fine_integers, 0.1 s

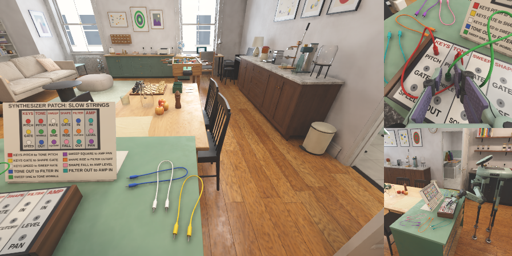R 469 635 92, 62 37 -69, 51 -86 0, 24. Base. Head -1 31. Camera 246 -2 489, 86 -2 -51, -2 -100 0
46866,63533,9249,-26106,-7234,-11172,2354,0,0,0,-230,5410

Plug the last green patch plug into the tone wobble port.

46074,63017,10335,-26281,-7286,-10895,2382,-6,18,1,-230,5410
